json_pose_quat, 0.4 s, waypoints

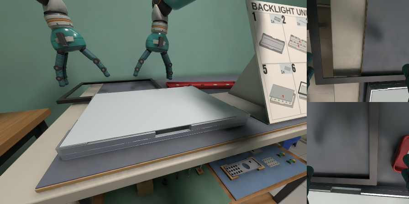R 617 -132 895, -2 14 -99, 1 -99 -14, 126, tips 0 -75 146, 12 73 147, -12 74 147. L 615 127 897, 0 -15 -99, 1 -99 15, 126, tips 0 75 145, 12 -73 147, -12 -74 147. Base. Head -14 26. Camera 190 -23 978, 87 -22 -44, -25 -97 0
{"right": {"position": [0.617, -0.132, 0.895], "rotation": [0.070, -0.998, -0.005, 0.010], "gripper": 0.126, "thumb": [0.000, -0.075, 0.146], "index": [0.012, 0.073, 0.147], "middle": [-0.012, 0.074, 0.147]}, "left": {"position": [0.615, 0.127, 0.897], "rotation": [0.077, 0.997, 0.006, -0.002], "gripper": 0.126, "thumb": [0.000, 0.075, 0.145], "index": [0.012, -0.073, 0.147], "middle": [-0.012, -0.074, 0.147]}, "base": [0.000, 0.000, 0.000], "head": [-0.249, 0.452]}

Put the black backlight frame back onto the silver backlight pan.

{"right": {"position": [0.665, -0.107, 0.893], "rotation": [0.069, -0.998, -0.003, 0.005], "thumb": [0.000, -0.074, 0.145], "middle": [-0.012, 0.073, 0.147]}, "left": {"position": [0.662, 0.148, 0.895], "rotation": [0.077, 0.997, 0.009, 0.005], "thumb": [0.000, 0.075, 0.146]}, "head": [-0.243, 0.449]}
